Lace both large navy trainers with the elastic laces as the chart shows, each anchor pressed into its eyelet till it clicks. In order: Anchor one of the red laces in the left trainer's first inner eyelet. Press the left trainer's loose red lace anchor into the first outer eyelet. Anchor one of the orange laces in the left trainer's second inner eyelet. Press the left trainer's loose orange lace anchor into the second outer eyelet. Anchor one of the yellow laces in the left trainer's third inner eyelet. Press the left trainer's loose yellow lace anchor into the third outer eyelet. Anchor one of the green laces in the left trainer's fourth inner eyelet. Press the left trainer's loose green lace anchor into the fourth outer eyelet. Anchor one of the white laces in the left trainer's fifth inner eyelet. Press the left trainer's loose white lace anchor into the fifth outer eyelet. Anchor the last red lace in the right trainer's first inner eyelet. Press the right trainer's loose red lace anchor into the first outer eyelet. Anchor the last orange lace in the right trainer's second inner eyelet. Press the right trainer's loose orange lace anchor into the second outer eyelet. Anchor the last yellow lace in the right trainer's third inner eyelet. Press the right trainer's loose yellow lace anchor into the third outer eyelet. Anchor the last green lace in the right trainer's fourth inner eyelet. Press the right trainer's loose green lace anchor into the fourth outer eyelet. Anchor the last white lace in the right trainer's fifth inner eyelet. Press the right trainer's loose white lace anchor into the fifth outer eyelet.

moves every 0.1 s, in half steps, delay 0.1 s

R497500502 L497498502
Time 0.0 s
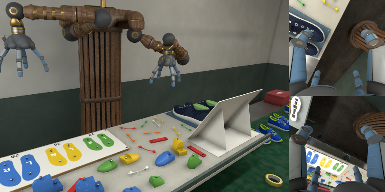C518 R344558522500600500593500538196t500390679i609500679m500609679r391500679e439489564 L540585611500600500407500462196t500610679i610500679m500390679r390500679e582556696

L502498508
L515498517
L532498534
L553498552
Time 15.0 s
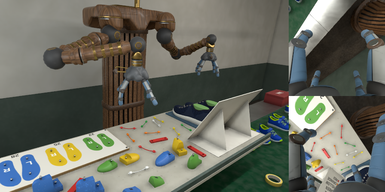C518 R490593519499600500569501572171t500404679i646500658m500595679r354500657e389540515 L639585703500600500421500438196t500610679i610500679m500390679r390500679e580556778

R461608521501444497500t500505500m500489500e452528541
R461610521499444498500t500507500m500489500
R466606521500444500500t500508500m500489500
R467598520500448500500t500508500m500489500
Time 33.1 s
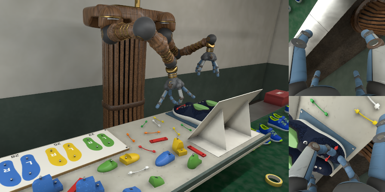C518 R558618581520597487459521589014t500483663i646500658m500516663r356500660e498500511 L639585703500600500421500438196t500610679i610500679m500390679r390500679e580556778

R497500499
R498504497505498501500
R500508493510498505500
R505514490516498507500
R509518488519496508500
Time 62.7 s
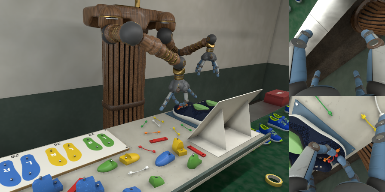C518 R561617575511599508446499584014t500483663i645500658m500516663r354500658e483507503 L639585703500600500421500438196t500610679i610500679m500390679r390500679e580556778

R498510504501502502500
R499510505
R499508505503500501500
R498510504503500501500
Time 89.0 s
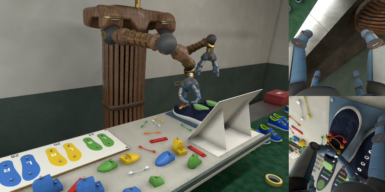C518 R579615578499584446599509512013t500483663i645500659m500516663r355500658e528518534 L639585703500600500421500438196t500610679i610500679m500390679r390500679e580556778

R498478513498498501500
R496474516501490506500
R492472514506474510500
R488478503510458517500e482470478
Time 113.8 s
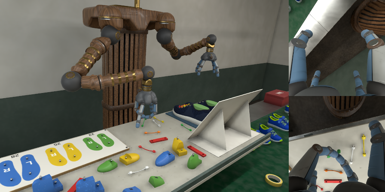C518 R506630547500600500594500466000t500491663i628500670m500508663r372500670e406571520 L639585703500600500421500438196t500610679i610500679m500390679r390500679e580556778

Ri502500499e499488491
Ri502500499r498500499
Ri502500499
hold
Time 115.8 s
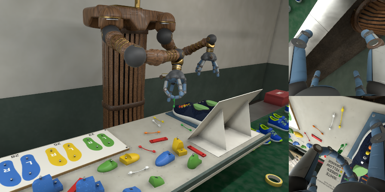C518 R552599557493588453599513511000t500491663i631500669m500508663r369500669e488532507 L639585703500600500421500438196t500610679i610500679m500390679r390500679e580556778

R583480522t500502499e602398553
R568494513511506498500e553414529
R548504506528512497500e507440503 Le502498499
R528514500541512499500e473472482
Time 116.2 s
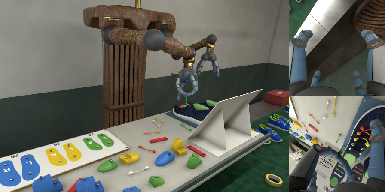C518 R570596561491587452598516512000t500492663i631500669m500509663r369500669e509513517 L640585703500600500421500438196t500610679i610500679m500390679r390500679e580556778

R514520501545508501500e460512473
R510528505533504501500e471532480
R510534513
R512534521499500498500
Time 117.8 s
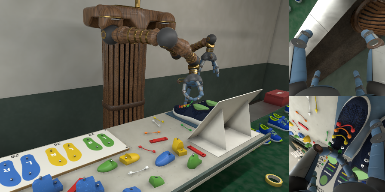C518 R582607573494583445598514510000t500492663i631500669m500509663r369500669e528510534 L639585703500600500421500438196t500610679i610500679m500390679r390500679e580555778

hold
hold
R496504498
R495508496
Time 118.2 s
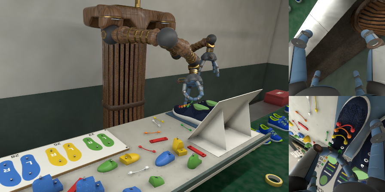C518 R582608573494583445598514510000t500492663i631500669m500509663r369500669e528510534 L639585703500600500421500438196t500610679i610500679m500390679r390500679e580555778

R495508496
R495504499
R496504500
R497504502
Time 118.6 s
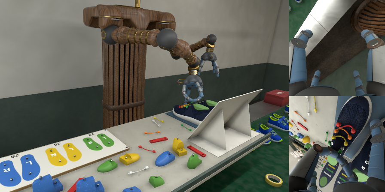C518 R582609572494583445598514510000t500492663i631500669m500509663r369500669e527512534 L639585703500600500421500438196t500610679i610500679m500390679r390500679e580555778

R498502504
R498500508
R499502510
R499502510
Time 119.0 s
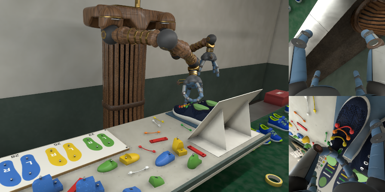C518 R582610573494583445598514511000t500492663i631500669m500509663r369500669e528512534 L639585703500600500421500438196t500610679i610500679m500390679r390500679e580555778

R498502508
R499502505
R498504504
R498502504
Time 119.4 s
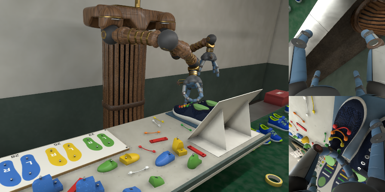C518 R583611575494583445598514510000t500492663i631500669m500509663r369500669e529513535 L639585703500600500421500438196t500610679i610500679m500390679r390500679e580555778

R497500499
R495498496
R494498494
hold
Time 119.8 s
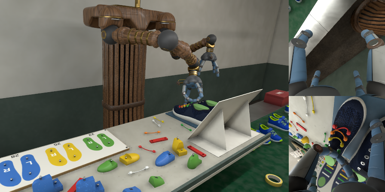C518 R583611575494583445598514511000t500492663i631500669m500509663r369500669e529513535 L639585703500600500421500438196t500610679i610500679m500390679r390500679e580555778

hold
hold
hold
R497502499
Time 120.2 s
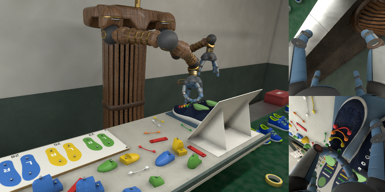C518 R582611574494583445598514510000t500492663i631500669m500508663r369500669e529513535 L639585703500600500421500438196t500610679i610500679m500390679r390500679e580555778

R498504497
R498508497
R497510495
R497512495
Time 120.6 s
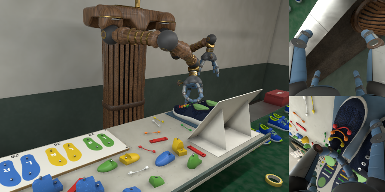C518 R583611574494583445598514510000t500492662i631500669m500509663r369500669e529514535 L639585703500600500421500438196t500610679i610500679m500390679r390500679e580555778

R496514493
R495512496
hold
R495510499
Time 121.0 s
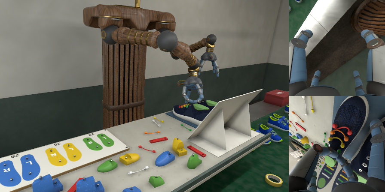C518 R583612573494583445599514510000t500492662i631500669m500509662r369500669e529514535 L639585703500600500421500438196t500610679i610500679m500390679r390500679e580555778

hold
hold
R497498499
hold
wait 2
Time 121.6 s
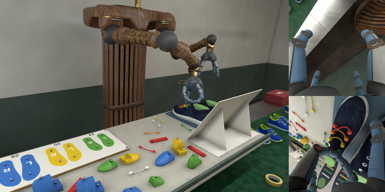C518 R583612573494583445598514510000t500492662i631500669m500509663r369500669e528514535 L639585703500600500421500438196t500610679i610500679m500390679r390500679e580555778

hold
R496498500
hold
hold
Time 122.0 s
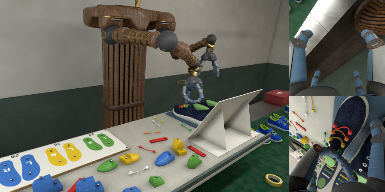C518 R583612573494583445598514510000t500492663i631500669m500509663r369500669e528514535 L639585703500600500421500438196t500610679i610500679m500390679r390500679e580555778

hold
Rr499500500
R497504499t500500499i504500498m500499498r496500498
R495510499t500495500i510500493m500503499r491500493
Rt500492501i513500490m500507500r488500491
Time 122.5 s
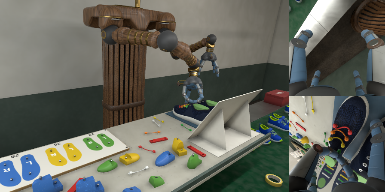C518 R583612573494583445598514510000t500492662i633500668m500509663r367500668e528514535 L639585703500600500421500438196t500610679i610500679m500390679r390500679e580555778

Rt500491502i506500494m500507501r489500491
Rt500491504i505500496
Rt500498501i504500496
R497496502
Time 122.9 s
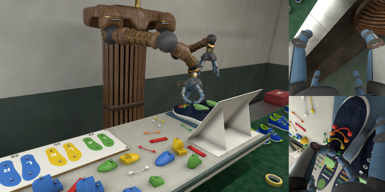C518 R582613573494583445598514510013t500483663i642500660m500515663r355500658e528515535 L639585703500600500421500438196t500610679i610500679m500390679r390500679e580555778

R498492504
R497482511501498502500
R499474517500494504500
R498472515503480510500
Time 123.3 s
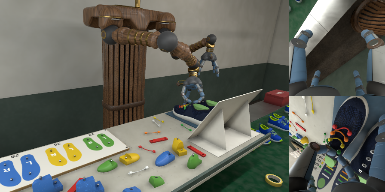C518 R582612574494583445598514511014t500483663i646500657m500516663r354500658e529514535 L639585703500600500421500438196t500610679i610500679m500390679r390500679e580555778

R493476509509464515500
R486486497515448521500e473472470
R481494488522436524500e457468456
R480494482524430525500e445474447
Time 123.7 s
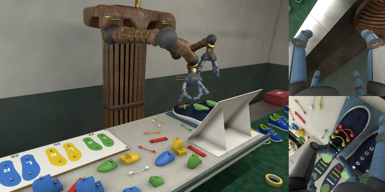C518 R582607576498586449590524537014t500483663i646500657m500516663r354500658e526509532 L639585703500600500421500438196t500610679i610500679m500390679r390500679e580556778

R480494482524430525500e439478446
R480496482524430525500e440482450
R481496484525428522500e439492453
R484496484524426516500e438494456
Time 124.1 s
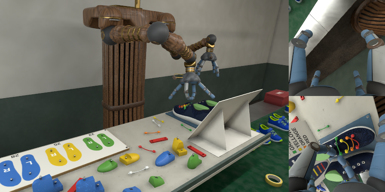C518 R578607573503594467552527581014t500483663i646500657m500516663r354500658e513504521 L639585703500600500421500438196t500610679i610500679m500390679r390500679e580556778

R481498484520424509500e434494456
R478496483518424503500e431498460
R480496482517426501500e426502458
R481498484517430501500e436492468
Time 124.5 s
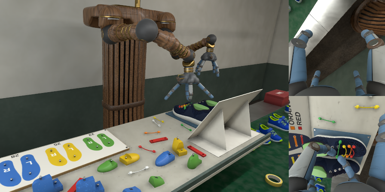C518 R575606570509598485496516599014t500483663i646500657m500516663r354500658e499502511 L639585703500600500421500438196t500610679i610500679m500390679r390500679e580555778

R484496484517432501500e445490475
R484500484516438500500e449502477
R484510484513448499500e459514483
R486516488509464499500e471522487
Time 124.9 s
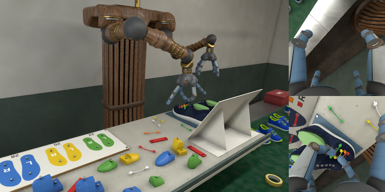C518 R572606567511599502447504585014t500483663i646500657m500516663r354500658e486501505 L639585703500600500421500438196t500610679i610500679m500390679r390500679e580555778

R489516493505484501500
R492510498503496501500
hold
R496500500
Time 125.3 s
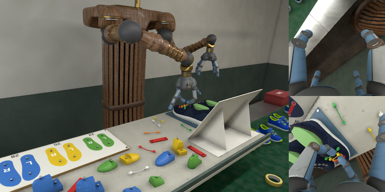C518 R570610565510599509434500575014t500483663i646500657m500516663r354500658e481504503 L639585703500600500421500438196t500610679i610500679m500390679r390500679e580556778

hold
hold
R497500499
R496506500503500501500
R497510502506500499500
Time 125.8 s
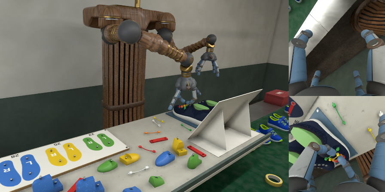C518 R569610565510599509434500575014t500483663i646500657m500516663r354500658e481505503 L639585703500600500421500438196t500610679i610500679m500390679r390500679e580556778

R496510500506500499500
R495510499506500499500
R496510500506500499500
R496510500506500499500
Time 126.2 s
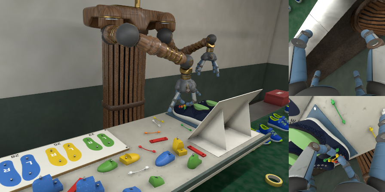C518 R569613565510598514434496575014t500483663i646500657m500516663r354500658e479508502 L639585703500600500421500438196t500610679i610500679m500390679r390500679e580556778

R497510499504500500500
R497510499
R497510502502500499500
R498510504
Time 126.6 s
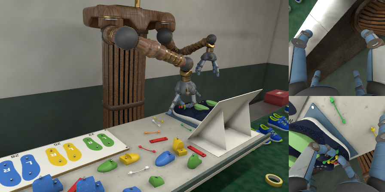C518 R569615565511598517434494575014t500483663i646500657m500516663r354500658e478511501 L639585703500600500421500438196t500610679i610500679m500390679r390500679e580556778

R497510502502500499500
R498510501e505502501
R498508501e509502504
R498506501
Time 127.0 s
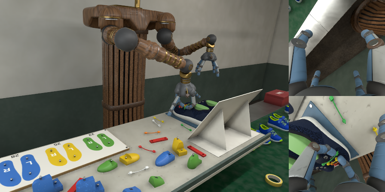C518 R569618566511598518434494575014t500483663i646500657m500516663r354500658e478513501 L639585703500600500421500438196t500610679i610500679m500390679r390500679e580556778

R497504502
hold
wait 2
Rt500505500m500495500
hold
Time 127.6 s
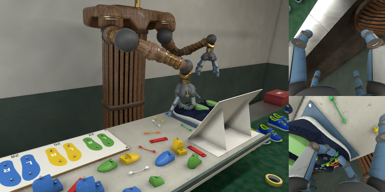C518 R569618566511598518434494575014t500483663i646500657m500516663r354500658e478514502 L639585703500600500421500438196t500610679i610500679m500390679r390500679e580555778

Rt500505500m500495500
Rt500505500m500494500
Rt500501499m500498499
Rt500503497i497500503m500495495r502500501
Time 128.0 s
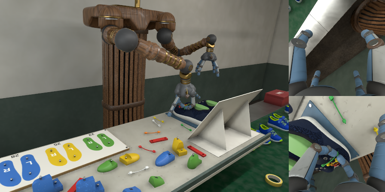C518 R569618566511598518434494575005t500488664i646500657m500512664r354500658e478514501 L639585703500600500421500438196t500610679i610500679m500390679r390500679e580555778

R498500501t500505495i493500506m500492492r506500505
Rt500506495i492500506m500491493r508500506
Ri492500506r508500506
Ri492500506r508500506
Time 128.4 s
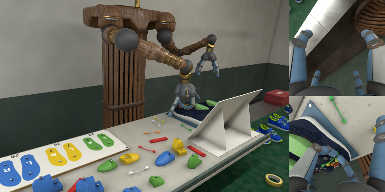C518 R569618566511598518434494575005t500488664i640500662m500512664r359500662e478514502 L639585703500600500421500438196t500610679i610500679m500390679r390500679e580555778

Ri492500505r508500506
Ri492500505r508500505
Ri492500505r508500505
Ri492500505r508500505
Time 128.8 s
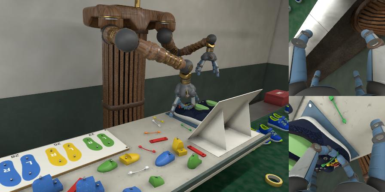C518 R569618566511598518434494575005t500488664i630500669m500512664r369500669e478514502 L639585703500600500421500438196t500610679i610500679m500390679r390500679e580555778

Ri492500505r508500505
R497498499i491500504r509500504
R496494500t500505496i492500504m499491494r506500503
R495488499500502496500r505500502
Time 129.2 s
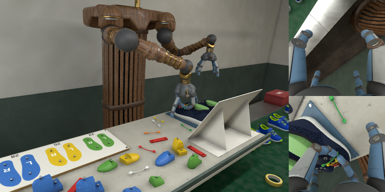C518 R569618566511598518434494575005t500488664i621500675m500512664r379500675e478514502 L639585703500600500421500438196t500610679i610500679m500390679r390500679e580555778

R493484500502506487500
R490482499501510478500m500492494
R490482499501514471500
R493482500502516468500
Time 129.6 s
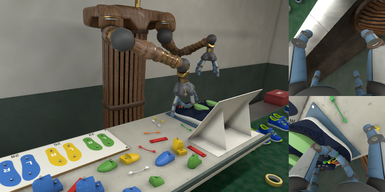C518 R569615566520596517437499577005t500488664i616500677m500512664r384500677e471513500 L639585703500600500421500438196t500610679i610500679m500390679r390500679e580555778

R495486503505516469500
R499490505506516471500
R501494506509518472500e436562499
R501496506509520472500
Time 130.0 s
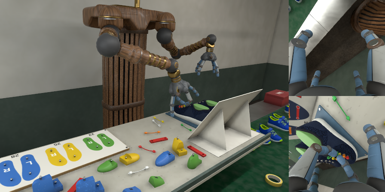C518 R569612566543589516448510585005t500488664i616500677m500512664r384500677e456521497 L639585703500600500421500438196t500610679i610500679m500390679r390500679e580555778

R500498507509520472500
R501496509509518472500
R502496508509518472500
R501498506505514478500
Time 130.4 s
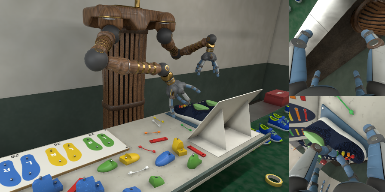C518 R571611567562577514463514592005t500488664i616500677m500512664r384500677e442540500 L639585703500600500421500438196t500610679i610500679m500390679r390500679e580555778

R500502504504508488500
R500502504501504495500
R501502502
R498500501
